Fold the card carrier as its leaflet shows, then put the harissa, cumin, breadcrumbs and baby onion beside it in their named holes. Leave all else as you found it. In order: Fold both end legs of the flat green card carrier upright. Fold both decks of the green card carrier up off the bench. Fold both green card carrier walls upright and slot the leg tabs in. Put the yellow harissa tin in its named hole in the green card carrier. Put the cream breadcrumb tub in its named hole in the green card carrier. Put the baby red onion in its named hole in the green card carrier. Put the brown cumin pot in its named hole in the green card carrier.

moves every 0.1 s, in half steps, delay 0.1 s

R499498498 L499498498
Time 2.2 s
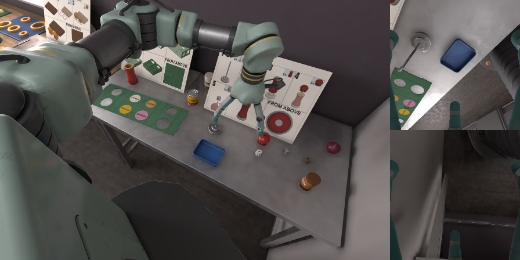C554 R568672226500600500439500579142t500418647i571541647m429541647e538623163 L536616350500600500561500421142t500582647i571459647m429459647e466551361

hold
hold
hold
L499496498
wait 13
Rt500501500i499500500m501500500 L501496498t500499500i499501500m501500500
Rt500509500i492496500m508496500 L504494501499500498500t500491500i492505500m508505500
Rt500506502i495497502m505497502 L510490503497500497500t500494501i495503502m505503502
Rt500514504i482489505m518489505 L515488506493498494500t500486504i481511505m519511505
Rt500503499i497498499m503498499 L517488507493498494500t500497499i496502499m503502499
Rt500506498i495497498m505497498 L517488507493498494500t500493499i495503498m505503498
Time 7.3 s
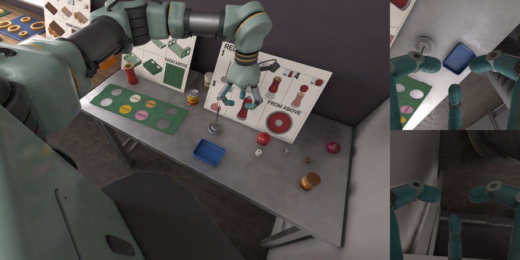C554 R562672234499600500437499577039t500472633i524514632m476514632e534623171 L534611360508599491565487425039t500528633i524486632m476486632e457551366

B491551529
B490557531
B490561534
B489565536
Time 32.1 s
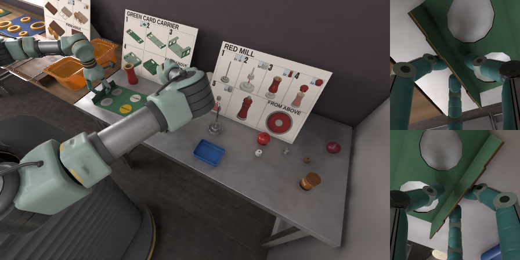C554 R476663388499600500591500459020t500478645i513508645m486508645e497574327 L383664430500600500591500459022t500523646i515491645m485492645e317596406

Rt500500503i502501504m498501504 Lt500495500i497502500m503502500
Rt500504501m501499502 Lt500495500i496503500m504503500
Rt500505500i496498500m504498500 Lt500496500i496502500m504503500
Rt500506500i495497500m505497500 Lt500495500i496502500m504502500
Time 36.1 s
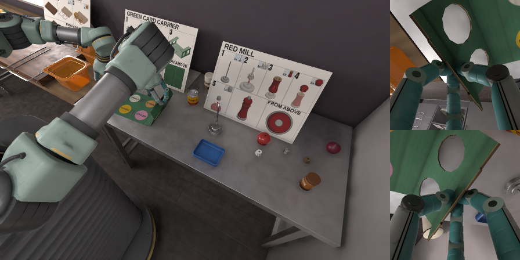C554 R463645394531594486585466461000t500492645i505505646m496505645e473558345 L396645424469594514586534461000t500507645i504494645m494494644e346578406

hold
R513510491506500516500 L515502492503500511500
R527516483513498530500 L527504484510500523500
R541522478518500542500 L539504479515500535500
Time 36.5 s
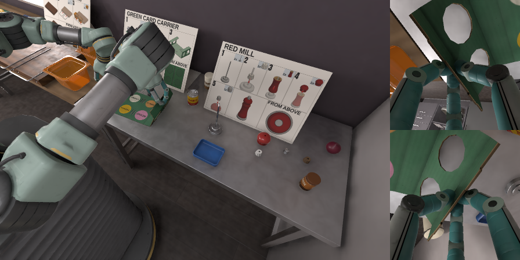C554 R464646394529595487586468461000t500492645i505505646m496505645e473558345 L397646424467593515585537462000t500507645i504494645m494494644e347578406

R546526475521500545500 L544504477518502540500
R541526478520500541500 L541502478518502540500
R532524482515500535500t500525482 L536504481515502535500
R518516488510500523500 L522504487512500526500
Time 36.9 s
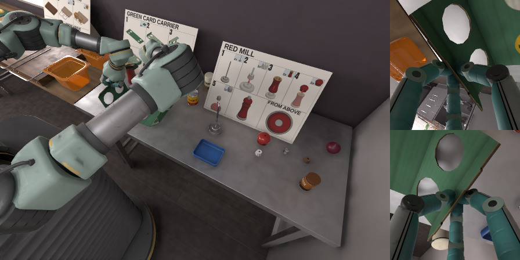C554 R470650391508600497591492459000t500492645i505505646m496505645e489562334 L402645421448582523575557466000t500507645i504494645m494494644e364575400

R503506495505500512500 L508504494505500512500
R487494503496500491500 L487502503496500491500
R473484509488500474500 L468502512487500472500e416514542
R461476514482500460500 L452504518482500460500
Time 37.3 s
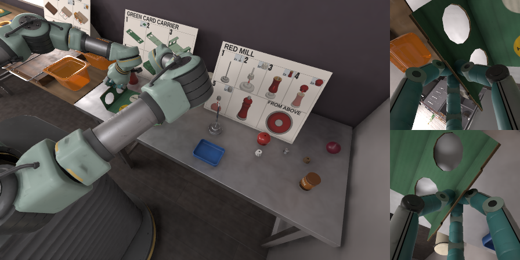C554 R472651390503600499591497458000t500492645i505505646m496505645e494566329 L404645421443578526571562468000t500507645i504494645m494494644e373575396

R454474519479500455500 L444506522478500453500
R449476521479500453500 L442512522478500451500
R448482523478498453500 L447516521476500450500
R446486523480498451500 L451520520478500451500
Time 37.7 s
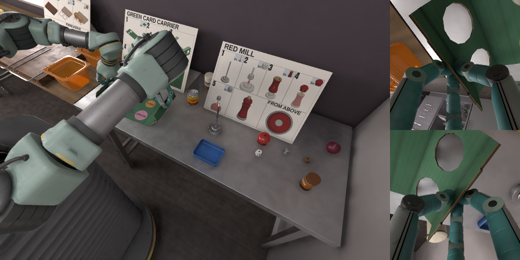C554 R466647392526596488587472460000t500492645i505505646m496505645e481559341 L397646424463592517583540462000t500507645i504494645m494494644e353577405

R444490524480498451500e356514579 L454524519478500451500
R444494524480500451500e357534571 L457526515478500451500
R446498525481500456500e363550563 L461526514478500453500
R460500518486500467500e397546545 L475520508483500464500
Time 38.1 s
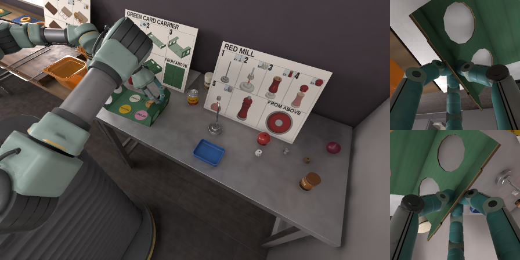C554 R459645396549584477577446465000t500492645i505505646m496505645e460559353 L390650427488599506590513459000t500507645i504494645m494494644e331584408

R480502507e446532523 L487512503491500481500
R513502491501500502500e522514496 L496508499499500498500
R541504478508500517500e578500473 L501508498506500510500
R562510471512500526500 L501510498509500521500
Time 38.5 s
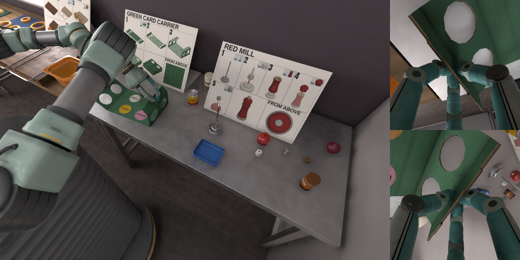C554 R456645397557578474571437468000t500492645i505505646m496505645e449564358 L387652428498600500591502458000t500507645i504494645m494494644e321590407

R567516466513500528500 L503510497513500528500
R565524468513500528500 L503512497517500538500
R560532470512500524500 L503514495520500543500
R550538474508500517500 L505512495521500545500
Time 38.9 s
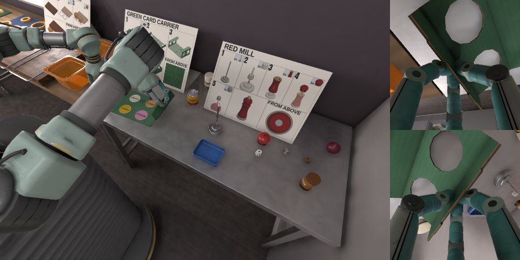C554 R466648393545587479579450464000t500492645i505505646m496505645e466563351 L387654428483598507589518459000t500507645i504494645m494494644e327587408

R541540478505500512500 L508508494521500545500
R527530484 L505502495516500533500
hold
hold
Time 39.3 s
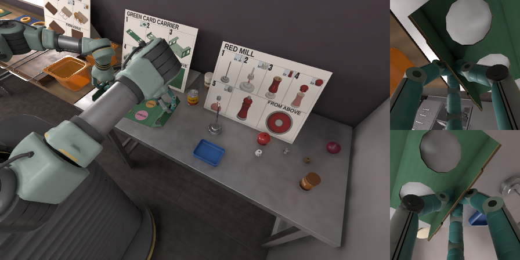C554 R472654390539590482582457463000t500492645i505505646m496505645e476566345 L388655428462591517583541462000t500507645i504495644m494495644e342583407

hold
hold
hold
hold
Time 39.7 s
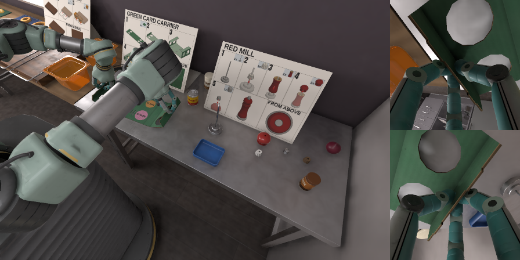C554 R472655390539590482582457463000t500492645i505505646m496505645e477567345 L387655428461590517582543462000t500507645i504495644m494495644e343583407

hold
Rt500514492i482489487m517489488 Lt500487493i484511488m516510489
Rt500499500i499500500m501500500 Lt500501500i499500500m501500500
Rt500499500i501501500m499501500 Lt500501500i501499500m499499500
Rt500498500i502501500m498501500 Lt500502500i502499500m498499500
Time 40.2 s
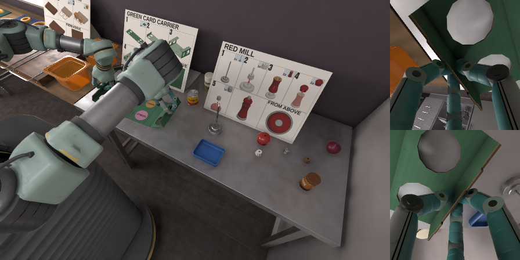C554 R472655390539590482582457463001t500490646i506505647m495505646e477567345 L387655428461590517582543462002t500509646i505494645m493494645e343583407

Rt500497499i502501499m497501499 Lt500503499i503499499m497499499
Rt500492500i507503500m493503500 Lt500508500i508496500m493497500
Rt500482500i515507500m484507500 Lt500518500i518492501m484492501
Rt500477501i522511500m478511501 Lt500525501i524489501m478489502
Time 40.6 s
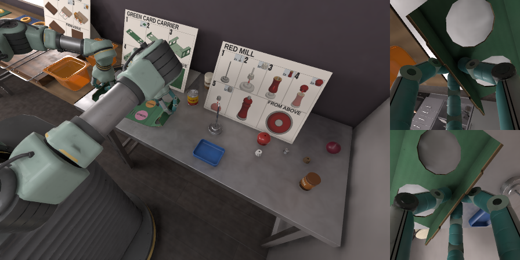C554 R472655390539590482582457463012t500484646i511508646m490508645e477567345 L387655428461590517582543462013t500515645i510491645m488492645e343583407

Rt500473500i524513500m476513501 Lt500525501i524489501m478488501
Rt500483500 Lt500516501m485492501
Rm490505500
hold
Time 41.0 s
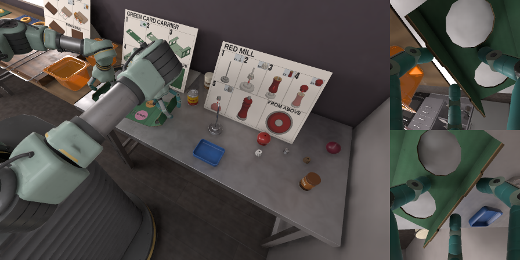C554 R472655390539590482582457463067t500456646i535521647m466520647e477567345 L387655428461590517582543462066t500542647i535480646m465479647e343583407

hold
Lm499500500
R495484497504502507500 L505484497498500493500
R486460496511504522500 L512458495491502479500
R480436499516504533500t500501500 L518432494484504467500
